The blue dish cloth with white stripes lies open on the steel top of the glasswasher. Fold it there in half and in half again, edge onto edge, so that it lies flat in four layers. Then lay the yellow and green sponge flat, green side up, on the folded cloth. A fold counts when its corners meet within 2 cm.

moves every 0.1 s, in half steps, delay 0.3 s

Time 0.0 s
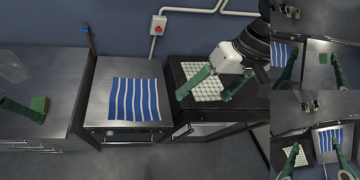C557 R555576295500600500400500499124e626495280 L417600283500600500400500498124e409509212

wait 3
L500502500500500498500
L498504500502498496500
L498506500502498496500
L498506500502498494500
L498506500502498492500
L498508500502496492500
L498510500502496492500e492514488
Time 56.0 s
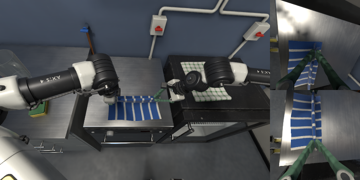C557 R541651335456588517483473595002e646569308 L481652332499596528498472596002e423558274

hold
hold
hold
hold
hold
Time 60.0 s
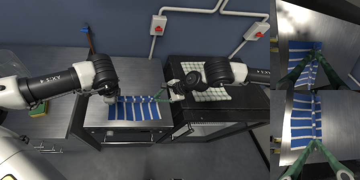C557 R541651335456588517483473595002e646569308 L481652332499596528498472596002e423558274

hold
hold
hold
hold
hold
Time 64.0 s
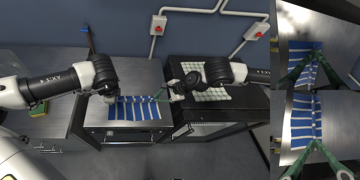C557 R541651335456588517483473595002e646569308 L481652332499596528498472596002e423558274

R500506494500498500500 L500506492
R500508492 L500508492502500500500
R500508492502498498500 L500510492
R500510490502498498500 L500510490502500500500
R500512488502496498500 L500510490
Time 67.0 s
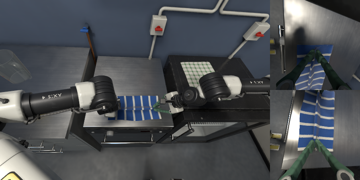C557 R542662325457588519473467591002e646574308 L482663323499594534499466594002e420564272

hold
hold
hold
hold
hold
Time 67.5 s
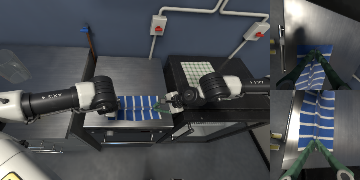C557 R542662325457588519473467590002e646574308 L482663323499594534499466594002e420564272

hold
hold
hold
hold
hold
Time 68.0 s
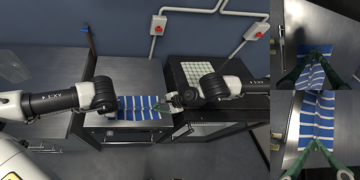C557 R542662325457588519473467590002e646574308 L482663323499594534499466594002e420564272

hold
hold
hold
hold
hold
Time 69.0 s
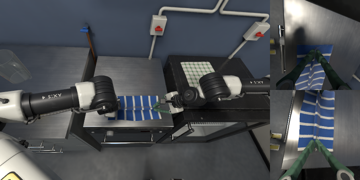C557 R542662325457588519473467590002e646574308 L482663323499594534499466594002e420564272

hold
hold
hold
hold
hold
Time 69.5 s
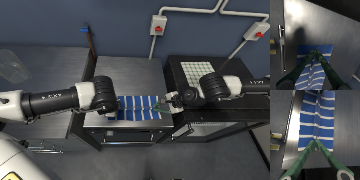C557 R542662325457588519473467590002e646574308 L482663323499594534499466594002e420564272

hold
hold
hold
hold
hold
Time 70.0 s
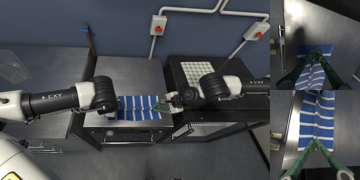C557 R542662325457588519473467590002e646574308 L482663323499594534499466594002e420564272

hold
hold
hold
hold
hold
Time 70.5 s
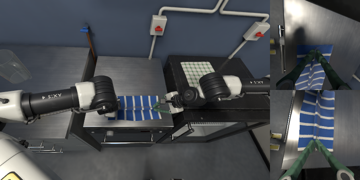C557 R542662325457588519473467590002e646574308 L482663323499594534499466594002e420564272

hold
R500498500500500498540 L500496500500500500540
R500494500500500498540 L500494500500500500540
R500488498500500500540 L498490498500500500540
R500484498500500502540 L498486498500500500540
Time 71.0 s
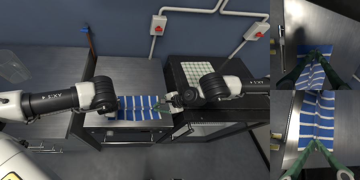C557 R542662325457588519473467590002e646574308 L482663323499594534499466594002e420564272

R500484498500500500540 L500486498500500500540
R500486498500500500540 L500486498500500500540
R500488498500500500540 L498486498500500500540
R500488498500500500540 L500488498500500500540
R500488498500500500540 L502490498500500500540
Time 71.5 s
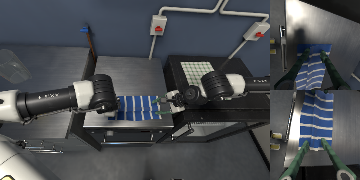C557 R542658324457588519473467590053e646572308 L482659323499594534499466594048e419563271

R502490498500500500534 L500490498500500500540
R500492500 L500490500
R500492500 L500492500e500488496
Re498486498 L500496500
L500498500
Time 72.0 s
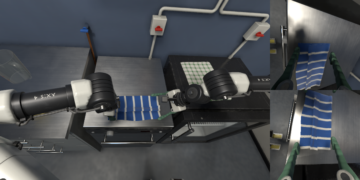C557 R542655324457588519473467590123e647570308 L481656322499594534499466594120e419561270

hold
hold
R500500504494504496487 L500500504494500500486
R500500508490508492473 L500500508490500500473
R498498512490510492500 L500500510488500500500
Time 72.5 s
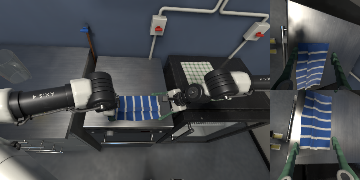C557 R542654324457588519473467590123e646568307 L481655322499594534499466594124e419559270

R498498514490512492462 L500498512486500500466
R500500516488512492500 L500498514486500500500
R500500516488512490474 L500500514488500500479
R498500518490510490500 L498500516488500500500
R498500520490510492482 L496500518488500500480
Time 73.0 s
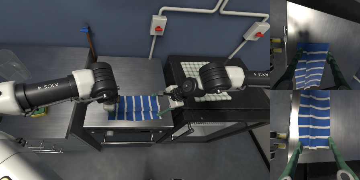C557 R541654327465592515479477595089e641566308 L481655325499597524499476597085e422558272

R500502520488512492500 L498502520488500500500
R500504522490512492480 L502504520488500500480
R500506522490510492500 L500504520488500500500
R500508520490510492500 L498506518488500500500
R500512518490512490500 L498512516488500500500
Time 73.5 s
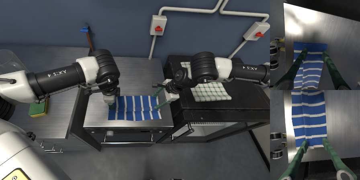C557 R541654332474596507488489599054e631565307 L481655330500599512499488599054e426558277

R498514514490512492500 L500514514490500500500
R498516510494508494500 L498516512492500500500
R500518508 L498518508
R502518506 L498518506
R500518504500500500500 L500518504
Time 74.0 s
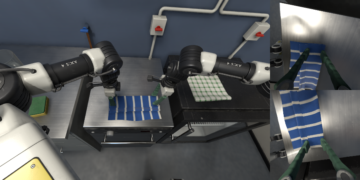C557 R541657337482598500498500600043e620566306 L481658334500600501499499600042e433559283

R500516502 L500516504
R500514502 L500514500
R500512502 L500512498
R500510500 L500510498
L500506500
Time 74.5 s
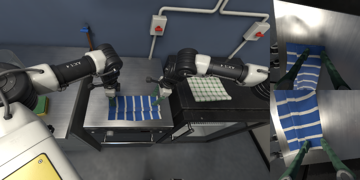C557 R541662338483599499498500600043e618569306 L480663336500600500499500600042e434562285

R502502500
hold
hold
hold
R500498502
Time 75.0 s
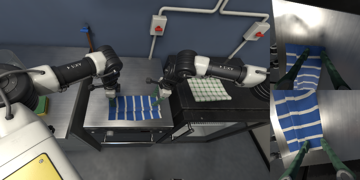C557 R541664338483598500498500600042e618570306 L480664335500600500499500600042e434563285

R498496502500500502496
R496494502500500504500
R494492500500500504500
R490492502500500504500
R488494504
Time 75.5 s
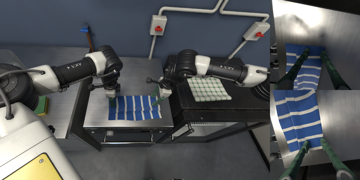C557 R541663338482598500498500600041e618570306 L480664335500600500499500600042e434563285

R486500504498500504500
R488504504
R492508504500500502500
R492510502
R496510502
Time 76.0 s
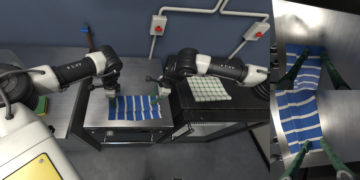C557 R538662339478598499499501600038e618570306 L480664335500600500499500600042e434563285

R498508502
hold
hold
R500504498500500500496 L500506498500500500495
R500504496500500500490 L500506498500500500490
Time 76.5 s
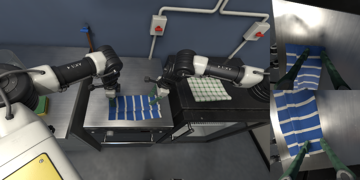C557 R537664339478598499499500600038e617571306 L480664335500600500499500600042e434563285

R500504496 L500506496
R500504496500500500497 L500506496500500500495
R500504496 L500506496e500494498
R500502494498500500496 L500504496500500500496
R500502494 L500504494
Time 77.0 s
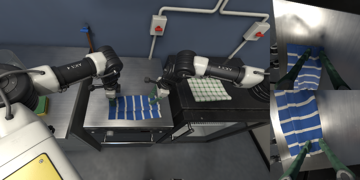C557 R537664339478598500499500600027e618571306 L480664335500600500499500600030e434563285

R500504496500500500496 L500504496500500500496
R500504496 L500504494
R500504494500500500496 L500502494500500500496
R500504494 L498502494
R500502496498500500496 L500502496500500500495
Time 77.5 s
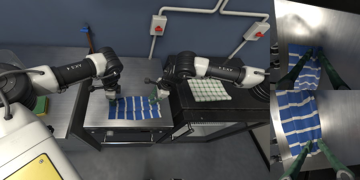C557 R537664337478597500499500600019e618572307 L481664334500600500499500600020e434562285

R500502496 L500504496
R500502496500500500497 L500504496500500500497
R500502496 L500504494
R500502496500500500497 L500502496500500500497
R500502496 L498502496
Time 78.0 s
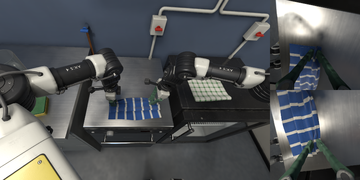C557 R537664336478597499499500600011e619572307 L481665332500600500499500600011e433562284

R502502496 L498502496
hold
R500504500 L500502498
L500502500500500500490
L500502500
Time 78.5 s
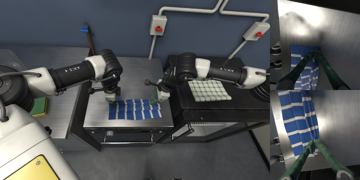C557 R537664335478597500499500600003e620572307 L481665331500600500499500600004e433562284

hold
hold
hold
hold
hold
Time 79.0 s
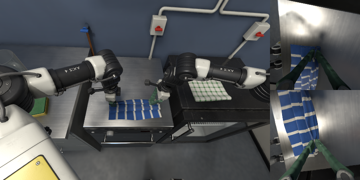C557 R537664335478597500499500600003e620572307 L481665331500600500499500600003e432562283

hold
hold
hold
hold
hold
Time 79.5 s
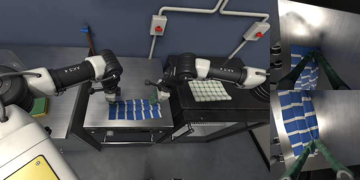C557 R537664335478597500499500600003e620572307 L481665331500600500499500600003e432562283

hold
hold
hold
hold
hold
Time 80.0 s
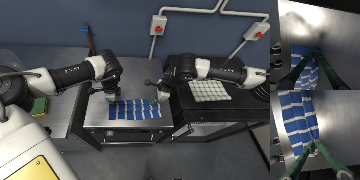C557 R537664335478597500499500600003e620572307 L481665331500600500499500600003e432562283

hold
hold
hold
hold
hold
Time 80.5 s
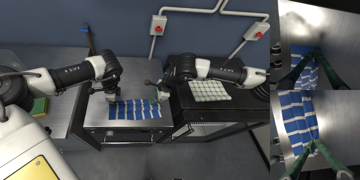C557 R537664335478597500499500600003e620572307 L481665331500600500499500600003e432562283

hold
hold
hold
hold
hold
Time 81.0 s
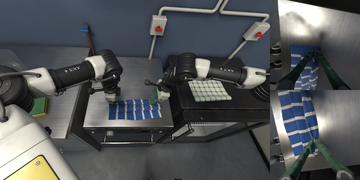C557 R537664335478597500499500600003e620572307 L481665331500600500499500600003e432562283

hold
hold
hold
hold
hold
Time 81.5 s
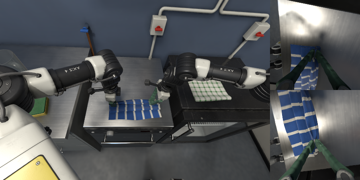C557 R537664335478597500499500600003e620572307 L481665331500600500499500600003e432562283

hold
hold
hold
hold
hold
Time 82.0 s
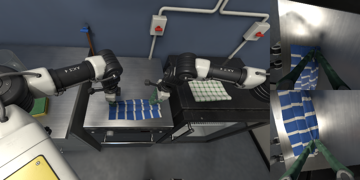C557 R537664335478597500499500600003e620572307 L481665331500600500499500600003e432562283

hold
hold
hold
hold
hold
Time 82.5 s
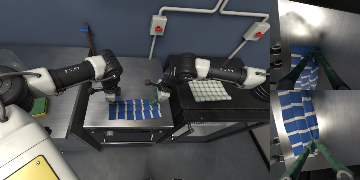C557 R537664335478597500499500600003e620572307 L481665331500600500499500600003e432562283

hold
hold
hold
hold
hold
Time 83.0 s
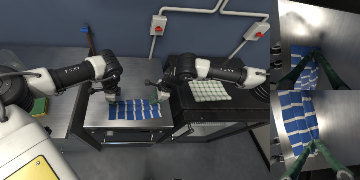C557 R537664335478597500499500600003e620572307 L481665331500600500499500600003e432562283

hold
hold
hold
hold
hold
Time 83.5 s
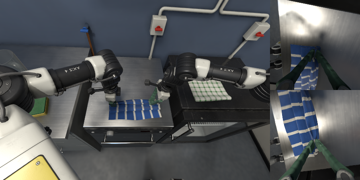C557 R537664335478597500499500600003e620572307 L481665331500600500499500600003e432562283

hold
hold
hold
hold
hold
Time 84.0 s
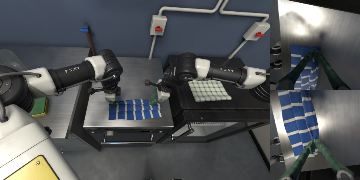C557 R537664335478597500499500600003e620572307 L481665331500600500499500600003e432562283

hold
hold
hold
hold
hold
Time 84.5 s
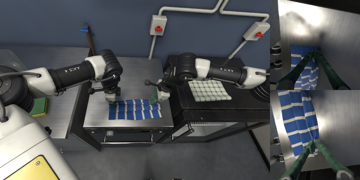C557 R537664335478597500499500600003e620572307 L481665331500600500499500600003e432562283

hold
hold
hold
hold
hold
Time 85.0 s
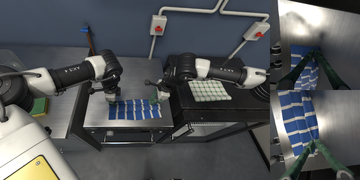C557 R537664335478597500499500600003e620572307 L481665331500600500499500600003e432562283

hold
hold
hold
hold
hold
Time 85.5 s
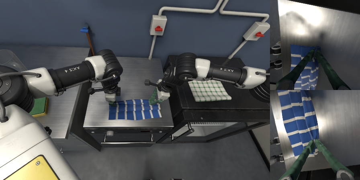C557 R537664335478597500499500600003e620572307 L481665331500600500499500600003e432562283

hold
hold
hold
hold
R500498498 L498496498
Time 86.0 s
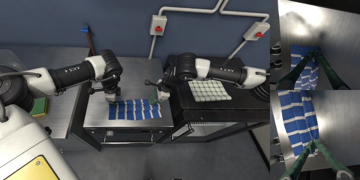C557 R537664335478597500499500600003e620572307 L481665331500600500499500600003e432562283

R500492496 L498490496
R500486494 L500486494
R500482492 L502484490
R500480490 L502482488
R500480488 L500480486
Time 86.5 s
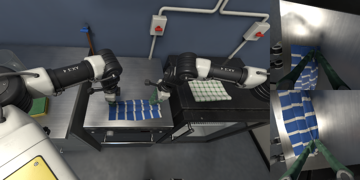C557 R537663334478597499499500600003e620572307 L480664330500600500499500600003e432562283

R500480486 L500480486e494482490
R500480482 L500480484e496474488
R502480480 L500480482e496472486
R502482478 L500482478e494478486
R500480480 L500482480
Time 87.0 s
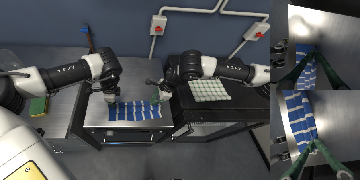C557 R537657331478597500499500600003e622568307 L481658326500600501499499600003e430558280

R500482478 L500482480
R500484478 L498482480
R500482480e504478496 L498482478
R500482480e504470494 L500482480
R500484480e504474494 L500484484
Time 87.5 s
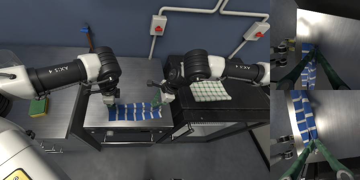C557 R537652325478597500499500600003e624565306 L481653321500600501499499600003e429553277

R500488482e504484496 L500486486
R500488486 L500488488
R500488490 L500488488
R500490492 L500490490
R500494496 L500494494
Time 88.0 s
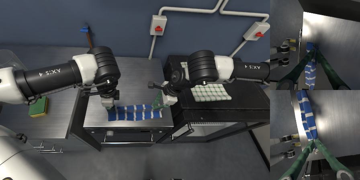C557 R538648320478597500499500600003e625559305 L481649316500600501499499600003e426551273

hold
hold
hold
hold
hold
